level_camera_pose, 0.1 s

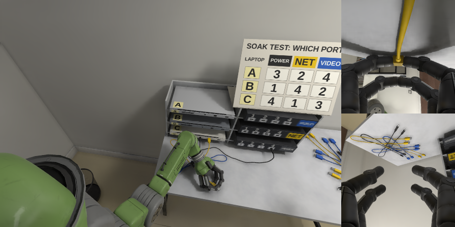R 665 409 121, 53 66 53, -71 0 70, 45, tips 18 -30 146, 18 31 146, -18 31 146, -18 -31 147. L 212 701 287, 54 62 -57, 73 0 69, 10, tips 19 12 129, 18 -13 130, -18 -6 129, -18 6 129. Base. Head 25 41. Camera 1519, 0 66 75, 100 0 0
R666602280553566553429500570045t500500500i500500500m500500500r500500500 L553675322554562443573500569010t500500500i500500500m500500500r500500500 B500500500 E500500

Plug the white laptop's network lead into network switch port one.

R666602280553567553429500570045 L553672322554562443573500569000t500492495i500515492m500512492r500487492
